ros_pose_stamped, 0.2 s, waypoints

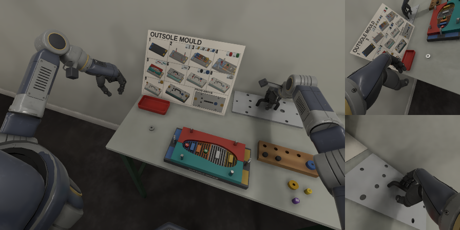R 766 -199 34, 0 0 -100, 100 4 0, 34, tips 15 22 125, 21 71 126, 4 71 125, -12 72 122, -28 74 109. L 486 401 163, 0 0 -100, -71 71 0, 24, tips 15 -27 125, 23 -66 125, 7 -66 125, -10 -40 66, -21 -39 59. Base. Camera 107 28 607, 60 22 -77, 34 -94 0
right_pose: {position: {x: 0.7662, y: -0.1995, z: 0.0344}, orientation: {x: 0.695, y: 0.719, z: -0.001, w: 0.001}}
right_gripper: {position: 0.0340}
right_thumb: {thumb_x: 0.0148, thumb_y: 0.0223, thumb_z: 0.1245}
right_index: {index_x: 0.0208, index_y: 0.0714, index_z: 0.1255}
right_middle: {middle_x: 0.0040, middle_y: 0.0712, middle_z: 0.1252}
right_ring: {ring_x: -0.0122, ring_y: 0.0723, ring_z: 0.1215}
right_little: {little_x: -0.0279, little_y: 0.0742, little_z: 0.1094}
left_pose: {position: {x: 0.4855, y: 0.4014, z: 0.1631}, orientation: {x: 0.382, y: -0.924, z: 0.002, w: 0.001}}
left_gripper: {position: 0.0237}
left_thumb: {thumb_x: 0.0149, thumb_y: -0.0273, thumb_z: 0.1249}
left_index: {index_x: 0.0233, index_y: -0.0659, index_z: 0.1255}
left_middle: {middle_x: 0.0065, middle_y: -0.0662, middle_z: 0.1251}
left_ring: {ring_x: -0.0097, ring_y: -0.0398, ring_z: 0.0658}
left_little: {little_x: -0.0210, little_y: -0.0394, little_z: 0.0594}
base: {forward: 0.0000, left: 0.0000, turn_left: 0.000}

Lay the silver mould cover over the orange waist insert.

right_pose: {position: {x: 0.7664, y: -0.1995, z: 0.0347}, orientation: {x: 0.695, y: 0.719, z: -0.001, w: 0.001}}
right_gripper: {position: 0.0239}
right_thumb: {thumb_x: 0.0148, thumb_y: 0.0277, thumb_z: 0.1245}
right_index: {index_x: 0.0208, index_y: 0.0672, index_z: 0.1254}
right_middle: {middle_x: 0.0040, middle_y: 0.0667, middle_z: 0.1254}
right_ring: {ring_x: -0.0122, ring_y: 0.0682, ring_z: 0.1215}
right_little: {little_x: -0.0279, little_y: 0.0693, little_z: 0.1094}
left_pose: {position: {x: 0.4854, y: 0.4014, z: 0.1631}, orientation: {x: 0.382, y: -0.924, z: 0.002, w: 0.001}}
left_gripper: {position: 0.0239}
left_thumb: {thumb_x: 0.0152, thumb_y: -0.0266, thumb_z: 0.1248}
left_middle: {middle_x: 0.0065, middle_y: -0.0663, middle_z: 0.1250}
left_ring: {ring_x: -0.0098, ring_y: -0.0399, ring_z: 0.0659}
left_little: {little_x: -0.0215, little_y: -0.0394, little_z: 0.0587}
